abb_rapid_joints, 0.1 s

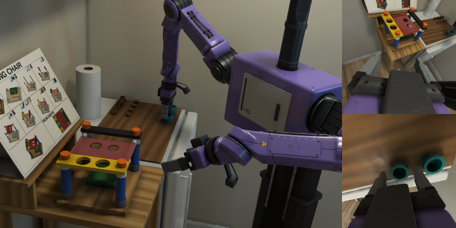R joints 159 46 -83 117 53 -26 -72, 63 -600 907, 0 0 -100, -77 -63 0, 74. L joints 118 57 60 120 -39 -33 -31, 474 46 1140, 20 -79 -57, -97 -24 0, 94. Torso joints 835. Base. Camera 1059 785 1735, -53 -72 -44, -82 56 7
T_ROB_R: MoveAbsJ [158.7,45.8,-82.8,116.8,52.8,-25.8,-71.6], vmax, fine, tool0;
T_ROB_R: g_MoveTo 74.2;
T_ROB_L: MoveAbsJ [118.5,56.9,60.5,120.2,-38.9,-32.9,-30.9], vmax, fine, tool0;
T_ROB_L: g_MoveTo 94.0;
Set_torso [834.5];
Set_base [0.0,0.0,0.0];

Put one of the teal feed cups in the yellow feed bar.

T_ROB_R: MoveAbsJ [157.3,48.0,-81.5,116.1,56.4,-24.4,-75.4], vmax, fine, tool0;
T_ROB_L: MoveAbsJ [118.4,56.9,60.5,120.2,-38.9,-32.8,-31.0], vmax, fine, tool0;
Set_base [0.0,0.1,0.0];
